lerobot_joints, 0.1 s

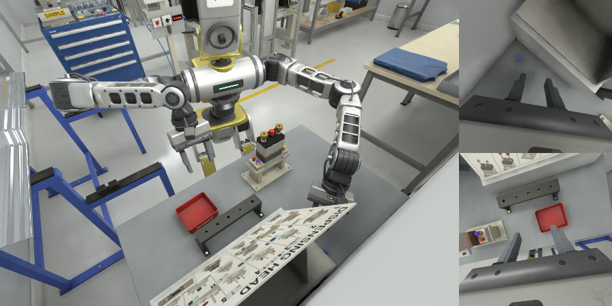R joints 136 57 -112 130 -77 78 57, 372 -188 222, 33 7 -94, 21 -98 0, 60. L joints 90 27 -95 69 -85 60 -7, 610 99 76, 28 -31 -91, -74 -67 0, 38. Torso joints 338. Base. Camera 807 -230 714, -65 20 -73, 34 94 -5
{"right_j1.pos": 136.2, "right_j2.pos": 57.3, "right_j3.pos": -112.1, "right_j4.pos": 129.7, "right_j5.pos": -76.6, "right_j6.pos": 77.9, "right_j7.pos": 56.9, "right_grip.pos": 55, "left_j1.pos": 90.0, "left_j2.pos": 27.1, "left_j3.pos": -95.5, "left_j4.pos": 69.0, "left_j5.pos": -85.2, "left_j6.pos": 60.0, "left_j7.pos": -6.8, "left_grip.pos": 34, "t1.pos": 338.2, "forward.pos": 0.0, "left.pos": 0.0, "turn_left.pos": 0.0}

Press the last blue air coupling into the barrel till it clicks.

{"right_j1.pos": 135.9, "right_j2.pos": 54.7, "right_j3.pos": -112.3, "right_j4.pos": 128.5, "right_j5.pos": -76.7, "right_j6.pos": 76.4, "right_j7.pos": 56.5, "right_grip.pos": 55, "left_j1.pos": 90.2, "left_j2.pos": 30.0, "left_j3.pos": -95.6, "left_j4.pos": 71.2, "left_j5.pos": -85.6, "left_j6.pos": 59.9, "left_j7.pos": -5.9, "left_grip.pos": 34, "t1.pos": 337.6, "forward.pos": 0.0, "left.pos": 0.0, "turn_left.pos": -1.2}
